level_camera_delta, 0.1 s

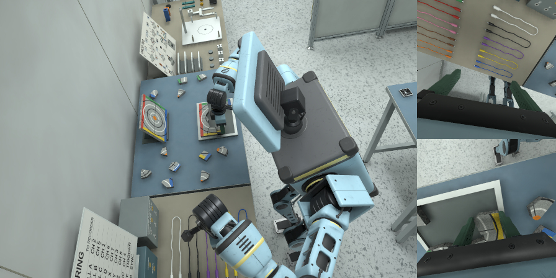R -120 1255 976, 0 100 0, 7 0 -100, 53. L -112 985 330, 1 100 0, -19 0 98, 110. Base. Camera 2158, -12 80 58, 99 15 0

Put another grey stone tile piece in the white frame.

R500505500500500500490 L500500500
